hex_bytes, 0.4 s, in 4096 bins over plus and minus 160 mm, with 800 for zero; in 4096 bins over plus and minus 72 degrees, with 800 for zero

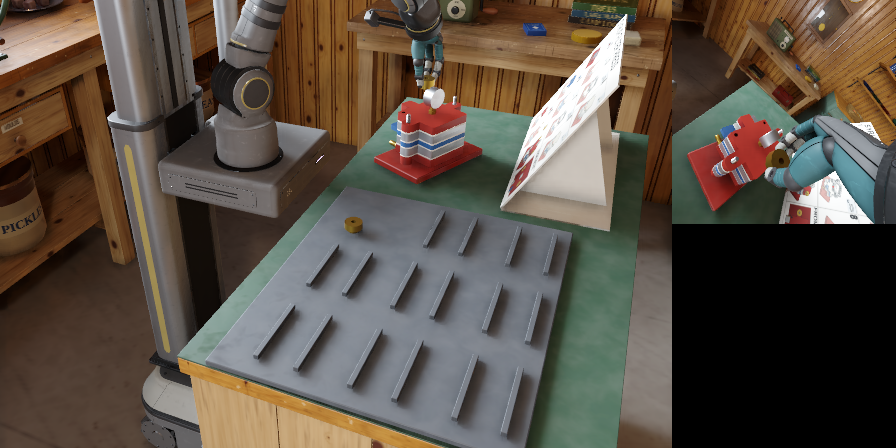R 163 453 1184, -1 100 -1, 52 1 85, 23, tips 13 21 104, 18 56 105, 3 57 105. Base. Camera 657, 0 55 84, 100 1 0

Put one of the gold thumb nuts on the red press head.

7A9A3480E7F5800648E74800800800800800800800800800800800800
